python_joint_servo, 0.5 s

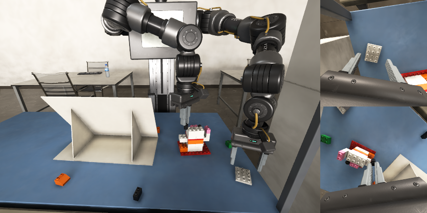R joints 92 -14 -116 73 -65 9 -42, 491 71 163, 0 0 -100, 66 -75 0, 8. L joints 79 19 -118 57 -58 8 -71, 610 260 60, 0 0 -100, -41 -91 0, 69. Torso joints 859. Base. Camera 996 -26 436, -92 1 -38, 2 100 -2
right.servo_j([1.598, -0.251, -2.025, 1.278, -1.132, 0.153, -0.733])
right.gripper.move(0.008)
left.servo_j([1.386, 0.323, -2.053, 0.999, -1.020, 0.132, -1.243])
left.gripper.move(0.069)
torso.move(0.859)
base.move(0.000, 0.000, 0.000)

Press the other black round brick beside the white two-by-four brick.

right.servo_j([1.568, -0.302, -2.011, 1.386, -1.135, 0.081, -0.682])
right.gripper.move(0.006)
left.servo_j([1.386, 0.324, -2.053, 1.000, -1.018, 0.129, -1.243])
